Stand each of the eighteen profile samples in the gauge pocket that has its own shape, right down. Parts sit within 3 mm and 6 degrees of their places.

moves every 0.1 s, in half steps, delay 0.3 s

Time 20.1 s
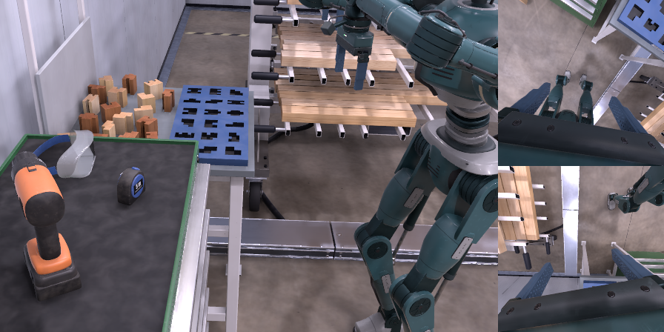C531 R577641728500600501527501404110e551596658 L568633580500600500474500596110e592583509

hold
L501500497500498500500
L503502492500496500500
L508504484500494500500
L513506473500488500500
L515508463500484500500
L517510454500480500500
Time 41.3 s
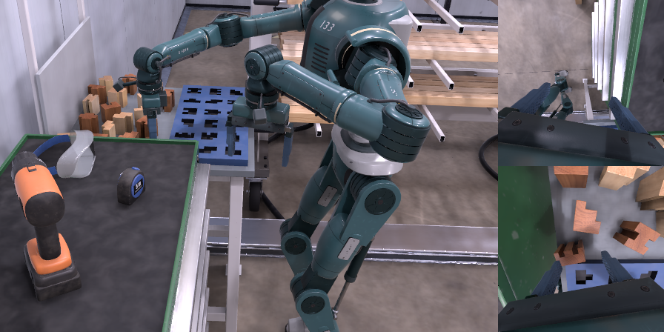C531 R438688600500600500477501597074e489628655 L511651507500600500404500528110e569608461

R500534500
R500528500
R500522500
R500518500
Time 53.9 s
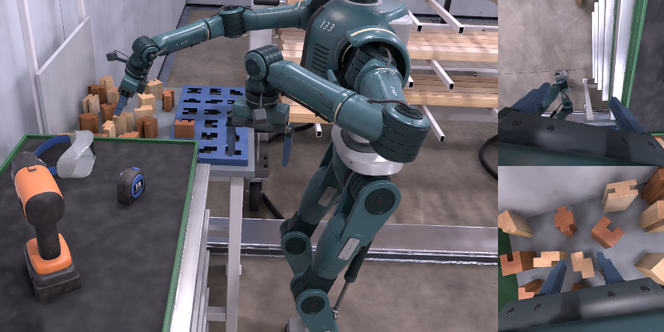C531 R407688636458591502503500600058e492627676 L511651507500600500404500528110e569608461

R506508498498500501500
R510518498
R506528500
R502534499
R500534500
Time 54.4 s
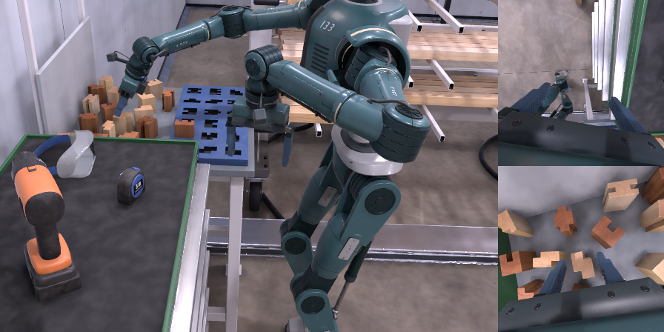C531 R407688635457591501503500600058e492628676 L511651507500600500404500528110e569608461

R498530501
R498522501
R499514498
R501508497
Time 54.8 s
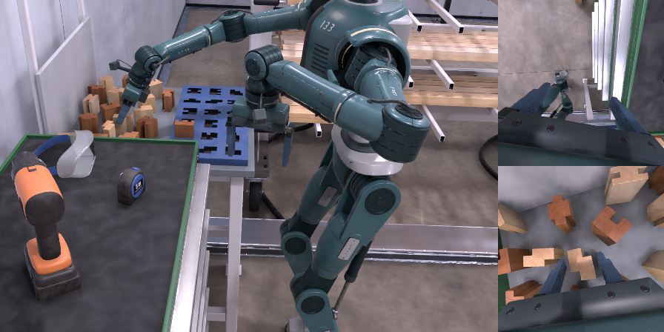C531 R408695635458591501503501600058e493631676 L511651507500600500404500528110e569608461

hold
hold
R500500500500500500495
hold
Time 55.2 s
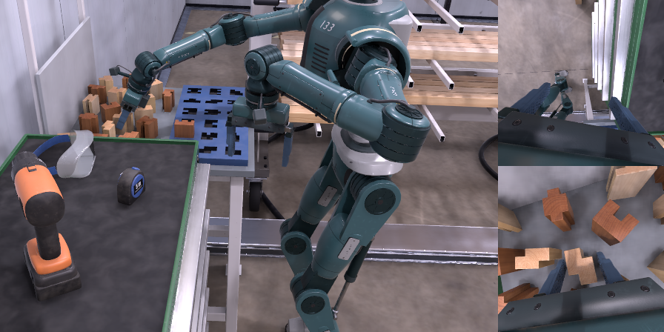C531 R408699635457590501503501600058e493633674 L511651507500600500404500528110e569608461

hold
R500500500500502500495
hold
R500500500500500500495
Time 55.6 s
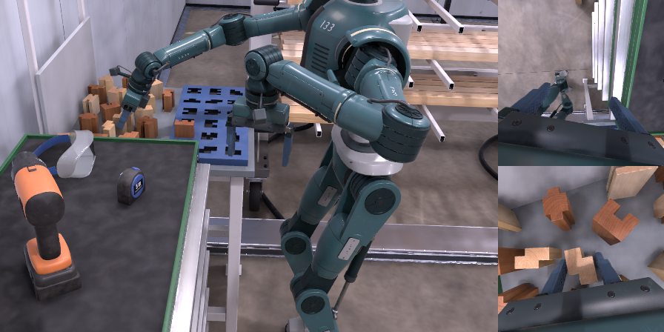C531 R408699635457590501503501600053e493633674 L511651507500600500404500528110e569608461

hold
R500500500500500500495
hold
R500500500500500500495
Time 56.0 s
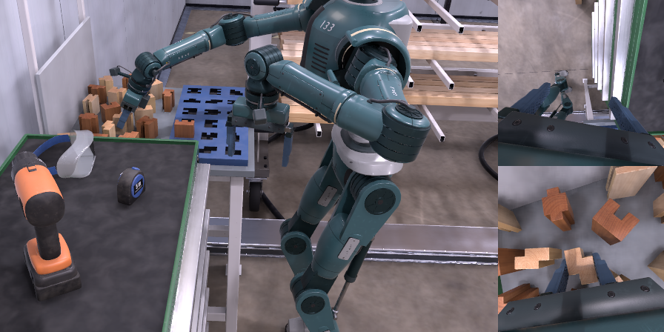C531 R408699635457590501504501600043e493633674 L511651507500600500404500528110e569608461

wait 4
R500482500
R500462500
R499442498
R503432497
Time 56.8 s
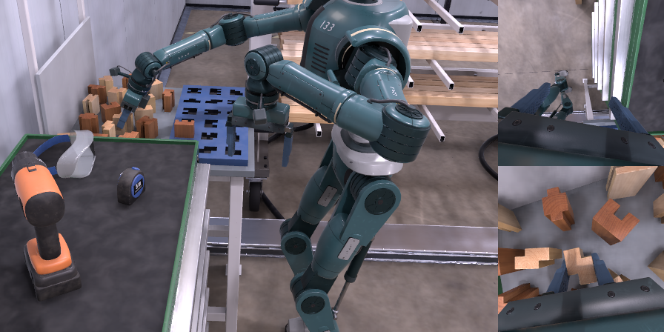C531 R408699635457590501504501600040e493633674 L511651507500600500404500528110e569608461

R516430491
R532434484
R558456473499498498500
R580482464
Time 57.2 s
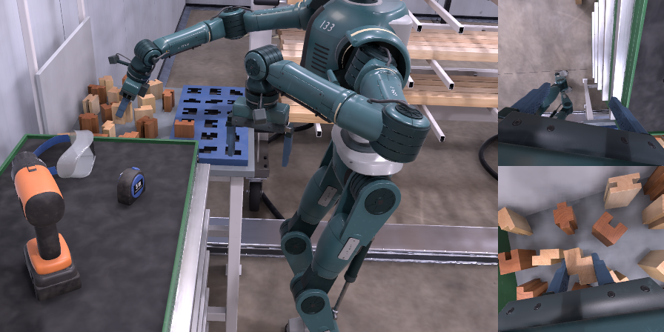C531 R408687635457590501504501600040e492627677 L511651507500600500404500528110e569608461

R590494460500498500500
R591498458e509496520
R590504456
R592504455499498498500
